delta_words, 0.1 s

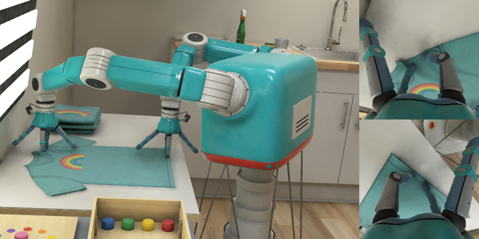R 6 589 1636, 0 100 1, 7 1 -100, 21, tips 0 -18 123, 96 0 109, 0 17 123, -96 0 108. L -391 589 1591, -1 100 -1, -7 1 100, 22, tips 0 18 123, 94 0 110, 0 -17 123, -95 0 110. Base. Camera 1343, 2 28 96, 100 -8 0

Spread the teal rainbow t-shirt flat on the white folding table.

R down 1 tipaway 0 close 10t500506498i499500501m500492496r503500503 L down 2 tipaway 0 close 12t500493498m500509496r501500501 B500500500
